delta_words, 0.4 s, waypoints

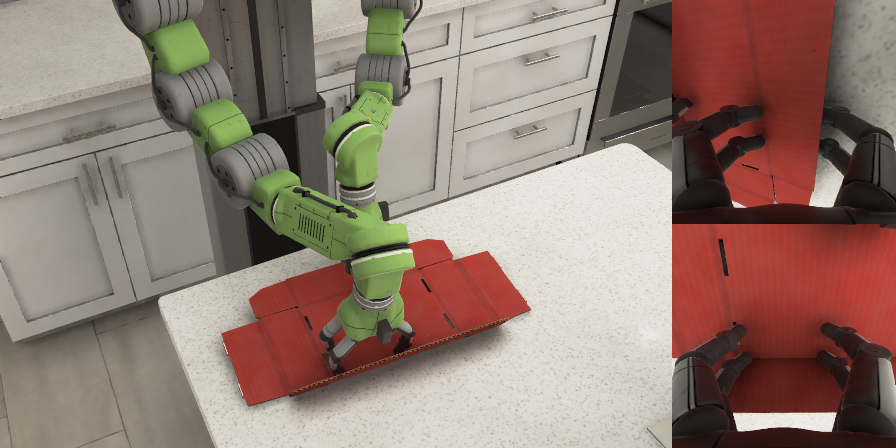R 17 901 773, -8 98 19, 92 0 39, 82, tips 19 -49 146, 18 49 146, -18 49 147, -18 -49 147. L 24 909 939, 7 97 -24, -30 25 92, 42, tips 19 30 130, 18 -28 130, -18 -28 130, -18 29 130. Base. Camera 923, -2 64 77, 100 3 0

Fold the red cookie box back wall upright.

R left 1 down 12 away 3 tipaway 2 open 1t500498500i500502500m500509500r500504502 L right 3 down 1 near 2 ccw 4 open 1t500500500i500498500m500498500r500501501 B500500500
